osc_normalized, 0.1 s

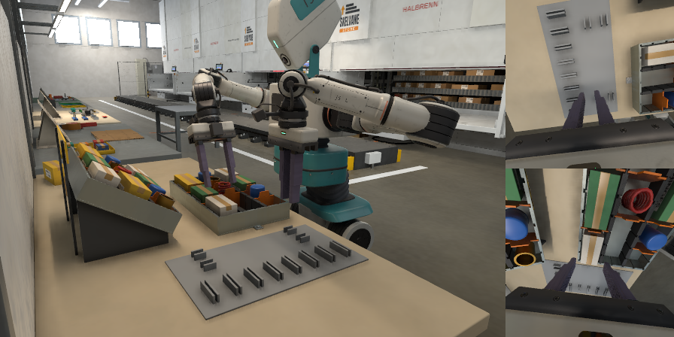R 435 153 974, -4 37 -93, -99 -12 0, 67. L 337 372 987, 0 0 -100, 12 -99 0, 24. Base. Camera 747 1058 1259, -40 -88 -25, -91 41 1

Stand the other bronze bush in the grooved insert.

[0.000, 0.000, 0.000, 0.000, 0.000, 0.000, -0.05, 0.000, 0.000, 0.000, 0.000, 0.000, 0.000, 0.62, 0.000, 0.000, 0.007]
